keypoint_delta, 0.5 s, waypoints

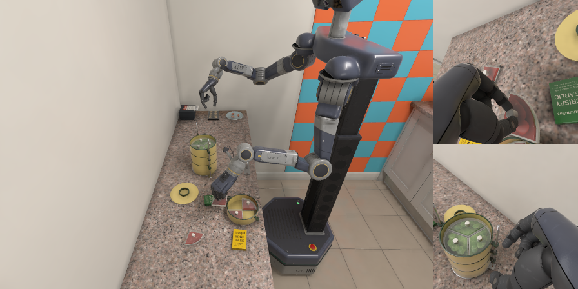R -54 552 1133, 19 88 -43, -91 0 -41, 22, tips 15 21 124, 15 72 125, 7 43 74, -10 40 66, -21 39 60. L -7 774 683, 1 100 0, 86 -1 51, 1, tips 15 -36 124, 16 -59 125, 7 -45 63, -10 -43 56, -22 -42 51. Base. Camera 872, -2 58 81, 100 3 0

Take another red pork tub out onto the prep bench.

R500500500505499503496499499t500500500i500500500m500500499r500500499l500500499 L379508468496500493501500504t502487496i502513495m500501501r500500500l500500500 B500500500
